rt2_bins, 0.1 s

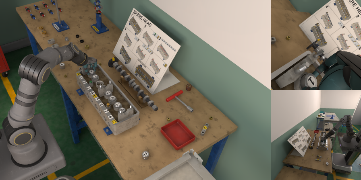R 482 252 114, 0 0 -100, 98 18 0, 15, tips 15 20 105, 13 58 106, 6 38 53. Base. Camera 67 -782 1101, 39 58 -72, 84 -54 2

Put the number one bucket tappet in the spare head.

0 128 128 128 128 128 128 195 128 126 128 128 130 128 128 128 128 128 128 128
